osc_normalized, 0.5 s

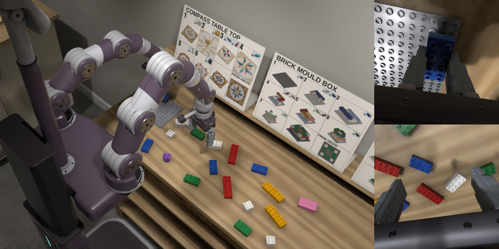R 424 -213 193, 0 0 -100, 18 98 0, 94. L 575 163 53, 0 0 -100, 100 6 0, 31. Base. Camera -405 -883 1448, 49 44 -75, 69 -73 2

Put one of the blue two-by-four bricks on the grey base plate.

[0.000, 0.000, 0.000, 0.000, 0.000, 0.000, -1.00, 0.002, 0.003, -0.055, 0.002, -0.003, -0.006, 0.56, 0.000, 0.000, 0.000]
